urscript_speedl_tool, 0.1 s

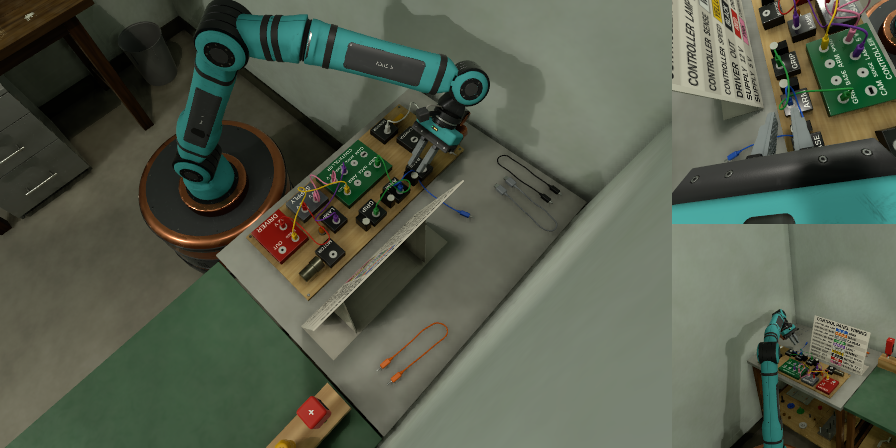R 143 908 592, -45 78 -43, -66 4 75, 20. Camera 1019, -6 90 43, 100 7 0

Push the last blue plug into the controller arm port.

speedl(in_tool([-0.014, -0.032, -0.056, 0.13, -0.34, 0.45]), a=5)
rq_move(209)
